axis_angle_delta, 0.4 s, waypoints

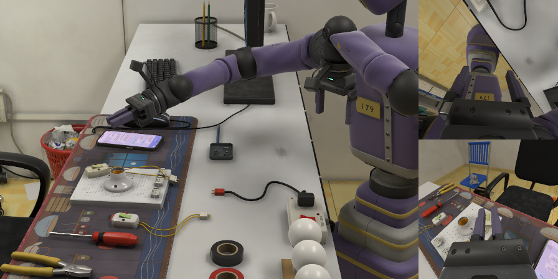R 530 -421 134, 96 -17 -23, -18 -98 0, 11. L 243 -22 194, -2 0 -100, 0 -100 0, 68. Camera 1357 788 784, -61 -66 -43, -73 68 -1

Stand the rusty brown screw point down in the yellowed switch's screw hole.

right position: -0.6 0.1 0.9; rotation: 0.42 -0.72 0.55 0.2
left position: 0.1 0.0 0.0; rotation: -0.67 -0.74 0.05 0.2
